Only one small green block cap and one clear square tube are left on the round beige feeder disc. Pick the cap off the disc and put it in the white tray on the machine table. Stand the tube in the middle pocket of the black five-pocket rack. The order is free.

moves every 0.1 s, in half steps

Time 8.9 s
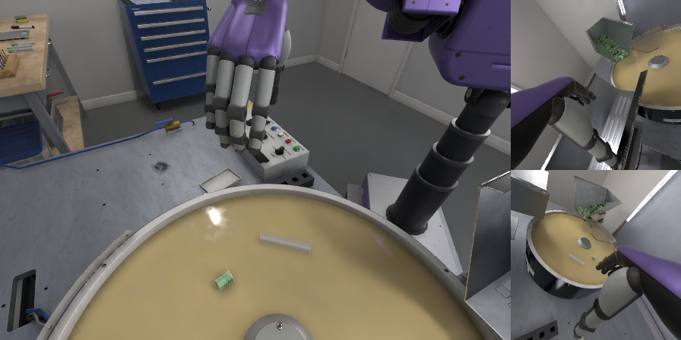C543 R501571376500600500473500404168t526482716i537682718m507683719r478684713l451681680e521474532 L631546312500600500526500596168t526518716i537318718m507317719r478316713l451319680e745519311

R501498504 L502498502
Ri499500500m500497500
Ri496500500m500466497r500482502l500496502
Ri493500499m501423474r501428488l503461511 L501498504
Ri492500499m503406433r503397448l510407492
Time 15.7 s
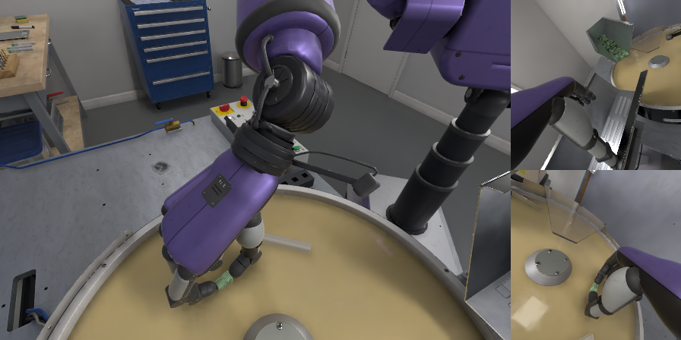C543 R483612304500600500419501442011t530555696i530610698m511576630r483570616l462568604e510478436 L631546311500600500526500597168t526518716i537318718m507317719r478316713l451319680e745519311

Rt500502500i501495500
Rt500503500i501495500
Rt500500499i500498499r500500499
Rt500502498i500496498m500500496r500500496l501501497
Rt501505497i501494496m500499494r500500495l501501495
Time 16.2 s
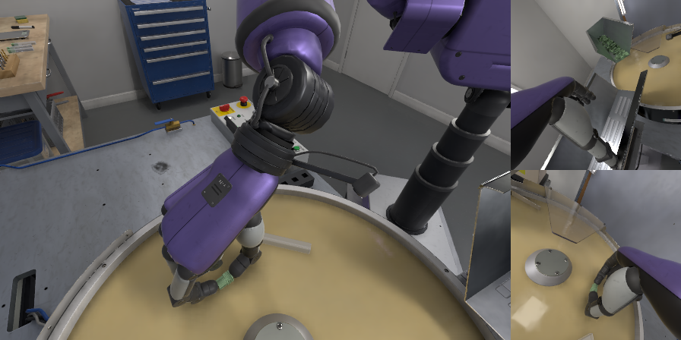C543 R483612304501600500419501442010t530555696i530607698m511576629r483570614l463569603e510478436 L631546311500600500526500597168t526518716i537318718m507317719r478316713l451319680e745519311

Ri501494497r500500495
Rt501507498i501493498m500500494r500500495l501501496
Rm500500494r500501495l501501496
Rm500500494r500501495l501501496
Rm500500495r500501495l500501496
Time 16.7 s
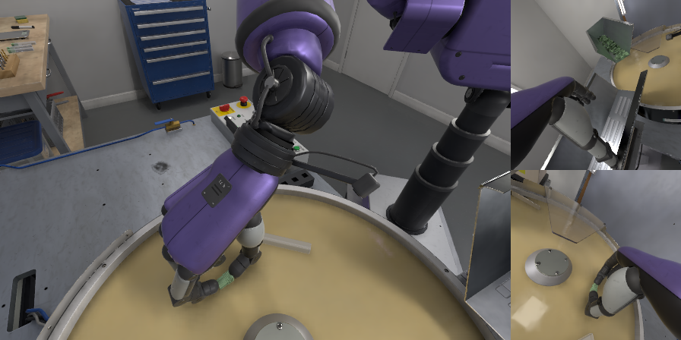C543 R483612304501600500419501442008t530556695i530606698m511575618r483571606l463571596e510478436 L631546311500600500526500597168t526518716i537318718m507317719r478316713l451319680e745519311

Rm500500495r499501495l500501496
Rm500501495r499501495l500501496
hold
Rm500502497r500502497l500501497
hold
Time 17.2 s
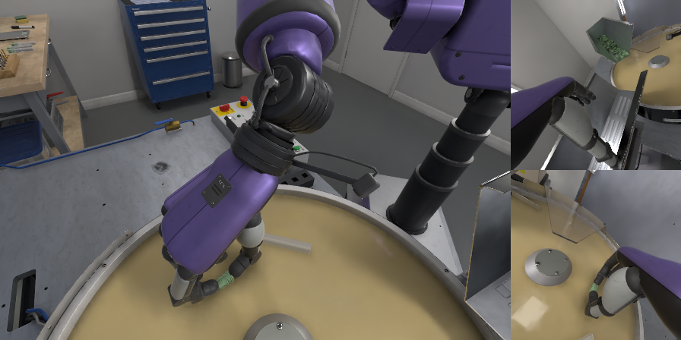C543 R483612304501600500419501442008t530556695i530606698m511576612r483572600l462572591e510478436 L631546311500600500526500597168t526518716i537318718m507317719r478316713l451319680e745519311

Rm500502498r499503498
hold
R501496504
R499484506
R500470512
R501456526e506488501
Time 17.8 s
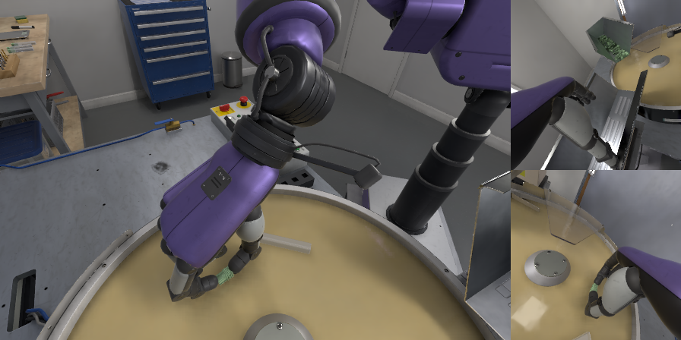C543 R483608306500600500419500442010t530556695i530606698m511578610r482574598l461573589e510476438 L631546311500600500526500596168t526518716i537318718m507317719r478316713l451319680e745519311

R500448543
R495446568
R491450589502498500500
R489462600504496497500
R487472598505496497500
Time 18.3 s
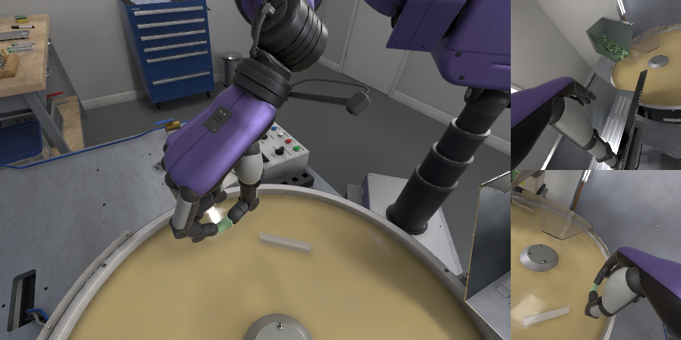C543 R482596325499600497420498440010t530556695i530606698m511578610r482574598l461573589e506475463 L631546312500600500526500596168t526518716i537318718m507317719r478316713l451319680e745519311

R487482590e490512551
R486488584508498498500e495508538
R484492583508496498500e498506533
R484496583e503498526
R486500582510498498500e518464511
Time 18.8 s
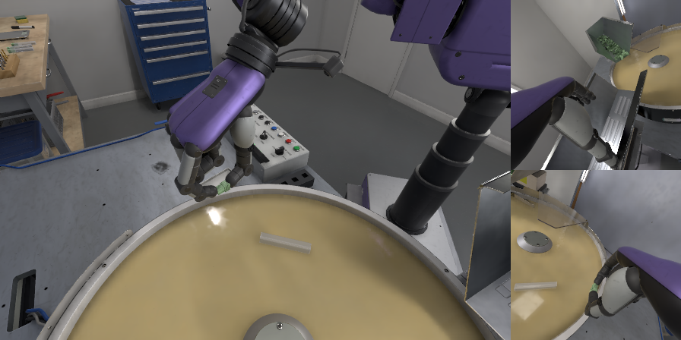C543 R480594343500600496423497437010t530556695i530606698m511578610r482574598l461573589e502483489 L631546312500600500526500596168t526518716i537318718m507317719r478316713l451319680e745519311

R488502582510498500500e534430497
R485506591508498500500e551402488 L502498502
R482514604508496500500e552406494
R477526613506496501500e535446511
R479534612506496501500e518480521
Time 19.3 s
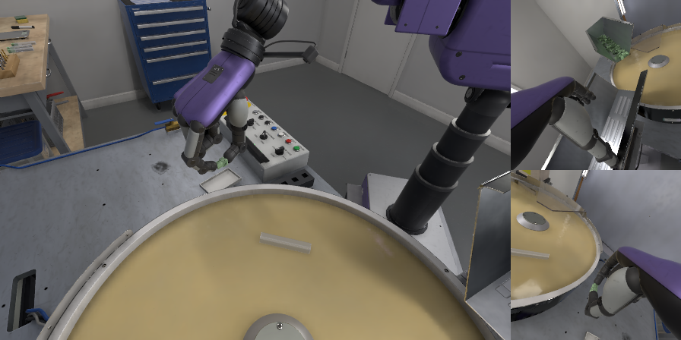C543 R476600370500600497426498433010t530556695i530606698m511578610r482574598l461573589e514465503 L631546311500600500526500596168t526518716i537318718m507317719r478316713l451319680e745519311

R480544606506496501500e508498519
R481548598506496501500e502504510
R482558595508496500500
R481564591508496500500
R482572585506496499500
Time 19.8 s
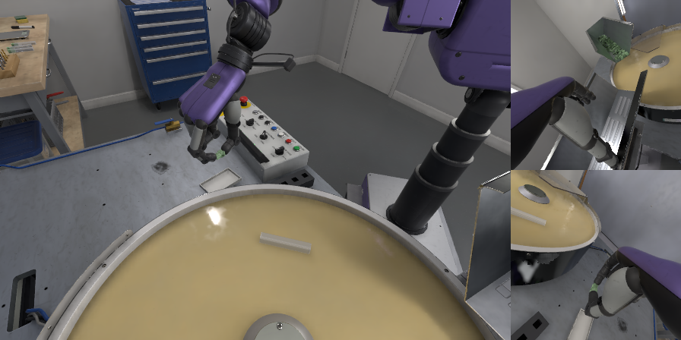C543 R472615395500600498430499428010t530556695i530606698m511578610r482574598l461573589e519466518 L631546311500600500526500596168t526518716i537318718m507317719r478316713l451319680e745519311

R483576579504496499500
R483582571504496501500
R486586564504496501500
R487588560504496501500
R490588555504496501500
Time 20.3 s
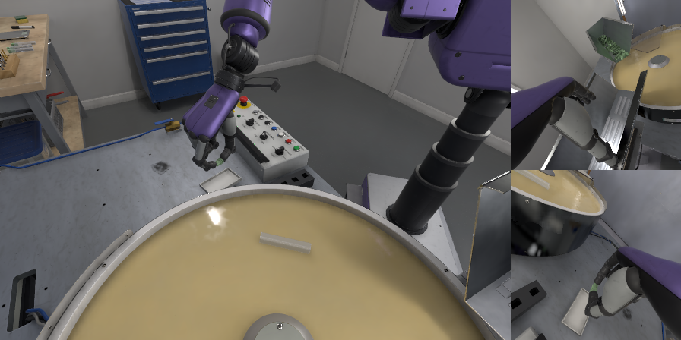C543 R468638413501600499435500424010t530556695i530606698m511578610r482574598l461573589e515480527 L631546311500600500526500596168t526518716i537318718m507317719r478316713l451319680e745519311

R491580545502496502500
R492568532
R494554520502498502500
R496542511
R497530507
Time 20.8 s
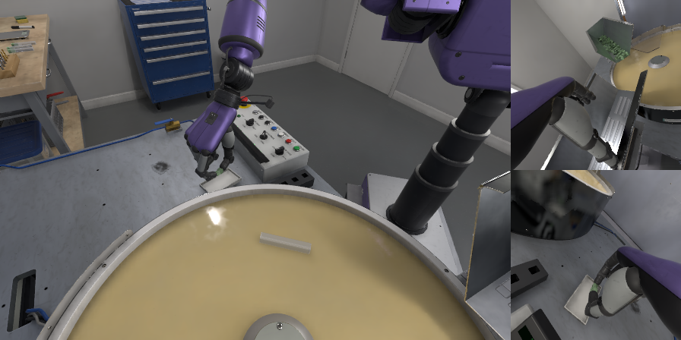C543 R466655419501600500437500422010t530556695i530606698m511578610r482574598l461573589e511494531 L631546311500600500526500596168t526518716i537318718m507317719r478316713l451319680e745519311

R501520504
R501510504
R501504504
hold
hold
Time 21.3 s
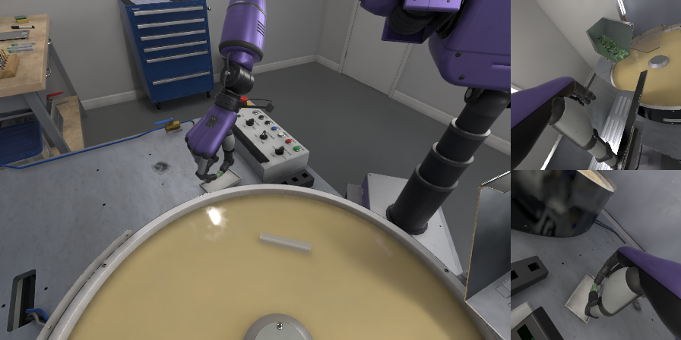C543 R465657419500600500437500423010t530556695i530606698m511578610r482574598l461573589e510497531 L631546311500600500526500597168t526518716i537318718m507317719r478316713l451319680e745519311

hold
hold
hold
R502500500
hold
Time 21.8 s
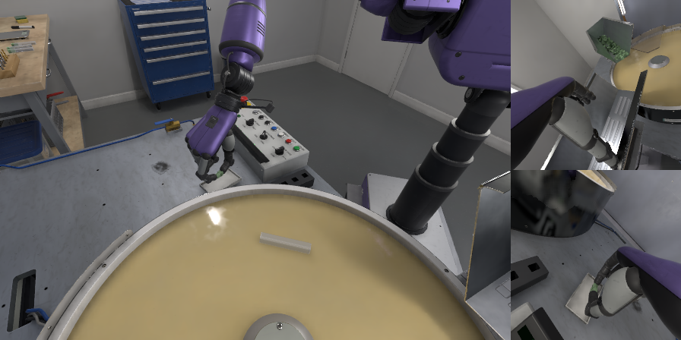C543 R465657419500600500437500423010t530556695i530606698m511578610r482574598l461573589e510497531 L631546311500600500526500597168t526518716i537318718m507317719r478316713l451319680e745519311

R502500502
hold
hold
R498510502
R498522500
